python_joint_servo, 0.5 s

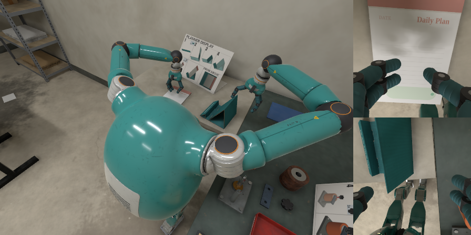R joints 106 65 -80 101 -68 81 -33, 460 -145 1064, 0 18 -98, 1 -98 -18, 104, tips 0 -61 145, 12 60 147, -12 60 147. L joints 79 75 -71 108 -88 82 -32, 440 287 931, -1 0 -100, 15 -99 0, 29, tips 0 24 146, 12 -23 147, -12 -23 147. Torso joints 480. Base. Camera -276 -271 1633, 55 41 -73, 63 -78 4
right.servo_j([1.843, 1.131, -1.401, 1.756, -1.184, 1.411, -0.572])
right.gripper.move(0.104)
right.move_thumb(0.000, -0.061, 0.145)
right.move_index(0.012, 0.060, 0.147)
right.move_middle(-0.012, 0.060, 0.147)
left.servo_j([1.372, 1.314, -1.237, 1.879, -1.535, 1.432, -0.550])
left.gripper.move(0.029)
left.move_thumb(0.000, 0.024, 0.146)
left.move_index(0.012, -0.023, 0.147)
left.move_middle(-0.012, -0.023, 0.147)
torso.move(0.480)
base.move(0.000, 0.000, 0.000)

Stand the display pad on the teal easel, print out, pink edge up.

right.servo_j([1.768, 1.504, -1.326, 1.954, -1.080, 1.458, -0.734])
right.move_thumb(0.000, -0.061, 0.146)
right.move_index(0.012, 0.060, 0.146)
left.servo_j([1.370, 1.311, -1.239, 1.876, -1.536, 1.431, -0.552])
left.move_index(0.012, -0.023, 0.146)
left.move_middle(-0.012, -0.023, 0.146)
